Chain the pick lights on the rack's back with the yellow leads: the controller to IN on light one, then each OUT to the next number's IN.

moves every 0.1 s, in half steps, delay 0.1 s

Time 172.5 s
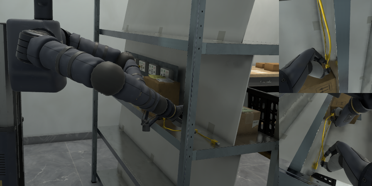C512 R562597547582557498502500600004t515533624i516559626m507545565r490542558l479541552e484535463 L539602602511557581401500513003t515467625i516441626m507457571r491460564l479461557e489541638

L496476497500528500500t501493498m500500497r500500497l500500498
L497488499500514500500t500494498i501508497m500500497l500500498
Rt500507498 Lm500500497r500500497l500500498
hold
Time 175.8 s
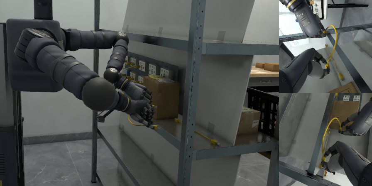C512 R522596550579557477528500596003t515533624i516559625m507544565r490542558l478541553e479546460 L520587591575557534458501591003t515467624i516441626m507455565r490458558l478459552e479520668

B500500527
R499500503 L500500504 B500500540
R498500505 B500500551
B500500560
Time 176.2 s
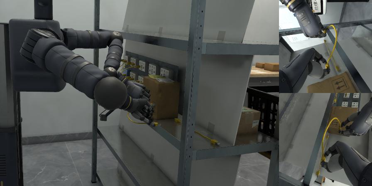C512 R523596564581557486516500599003t515533624i516559625m507544564r490542558l478541553e490546470 L517588605570557542448500585003t515467624i516441626m507455565r490458558l478459552e467520677

R499498503 B500500567
L498498501 B500500572
B500500573
L498500501 B500500572
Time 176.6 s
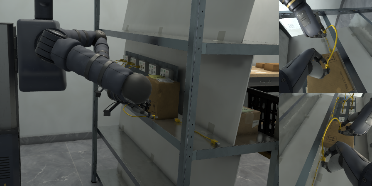C512 R520596592582557504495500600003t515533624i516559625m507544564r490542558l478541553e509546493 L505587630559557556431500572003t515467624i516441626m507455565r490458558l478459552e441520690

B500500568
B500500561
B500500552
B500500542
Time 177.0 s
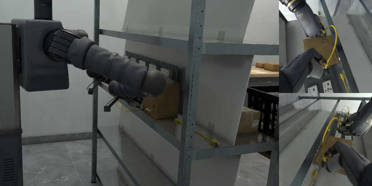C512 R512596615580557519476500597003t515533624i516559625m507544564r490542558l478541553e520546515 L491587650548557566419501558003t515467624i516441626m507455565r490458558l478459552e416520696

R501500497 L501500497 B500500529
B500500515
R503500496 L503498496
hold
